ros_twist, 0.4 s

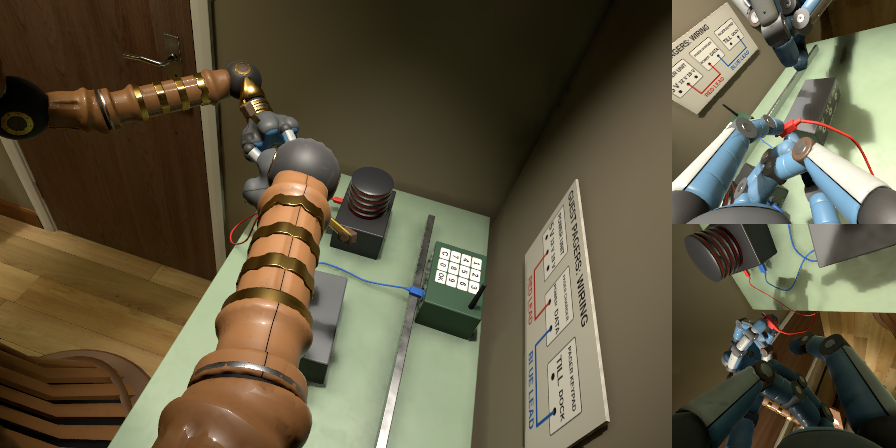R 586 -125 284, 23 62 -75, -95 31 -4, 0, tips 0 34 114, 23 0 179, 0 -7 139, -22 0 179. L 646 -64 223, 1 -94 -35, -97 -10 23, 0, tips 0 -35 115, 13 0 179, 0 7 140, -14 -1 180. Base. Camera 317 -643 832, 42 55 -72, 86 -49 13

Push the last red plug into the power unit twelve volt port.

right_twist: {linear: {x: 0.014, y: 0.022, z: -0.026}, angular: {x: -0.01, y: -0.03, z: 0.00}}
right_gripper: {position: 0.000}
right_thumb: {thumb_x: 0.000, thumb_y: 0.002, thumb_z: 0.005}
right_index: {index_x: 0.000, index_y: 0.000, index_z: 0.000}
right_middle: {middle_x: 0.000, middle_y: 0.000, middle_z: 0.000}
right_ring: {ring_x: 0.000, ring_y: 0.000, ring_z: 0.000}
left_twist: {linear: {x: 0.000, y: 0.000, z: 0.000}, angular: {x: 0.00, y: 0.00, z: 0.00}}
left_gripper: {position: 0.000}
left_thumb: {thumb_x: 0.000, thumb_y: 0.000, thumb_z: 0.000}
left_index: {index_x: 0.000, index_y: 0.000, index_z: 0.000}
left_middle: {middle_x: 0.000, middle_y: 0.000, middle_z: 0.000}
left_ring: {ring_x: 0.000, ring_y: 0.000, ring_z: 0.000}
cmd_vel: {linear: {x: 0.000, y: 0.000}, angular: {z: 0.000}}
